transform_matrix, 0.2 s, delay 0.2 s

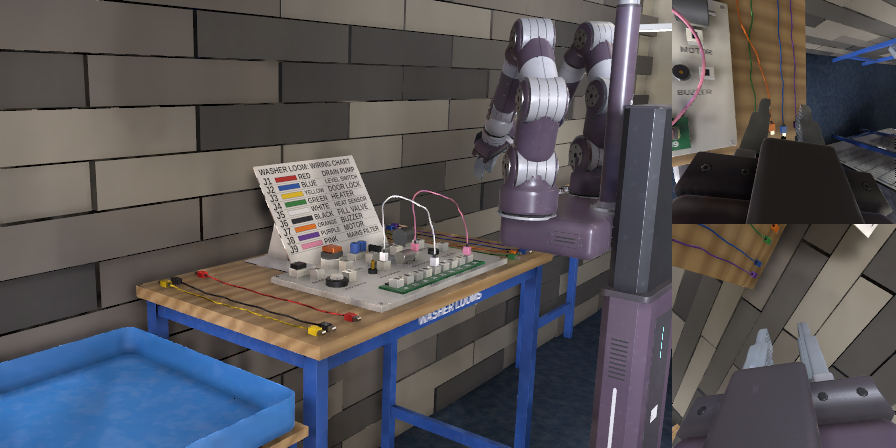R 429 -279 274, 86 16 -49, 27 67 69, 32. L 337 -107 233, 45 -43 -78, -20 -90 39, 32. Base. Camera -636 1673 479, 63 -75 -20, -76 -65 1
right matrix: -0.435 0.268 0.860 0.429 0.722 0.674 0.155 -0.279 -0.538 0.688 -0.487 0.274; gripper: 0.032
left matrix: 0.873 -0.197 0.447 0.337 0.018 -0.901 -0.433 -0.107 0.488 0.386 -0.783 0.233; gripper: 0.032
base: 0.000 0.000 0.000

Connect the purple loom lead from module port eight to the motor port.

right matrix: -0.227 0.472 0.852 0.468 0.918 0.395 0.026 -0.282 -0.324 0.788 -0.523 0.268
left matrix: 0.651 -0.656 0.382 0.305 -0.395 -0.722 -0.568 -0.122 0.649 0.219 -0.729 0.221
